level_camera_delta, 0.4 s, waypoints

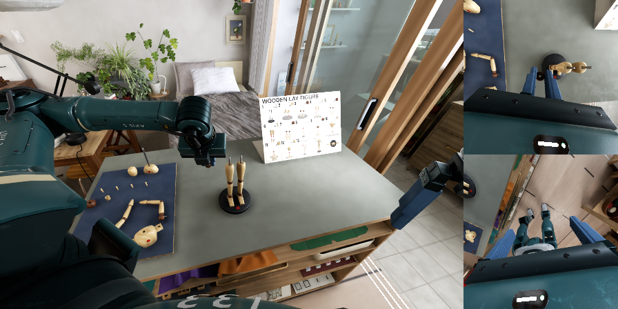R 268 207 99, 0 100 0, 85 0 -52, 110. L -70 345 402, 0 90 43, 100 0 0, 17. Base. Head 31 38. Camera 570, 0 62 78, 100 0 0

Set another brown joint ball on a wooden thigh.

R500500500 L562477514500500500495 B500500500
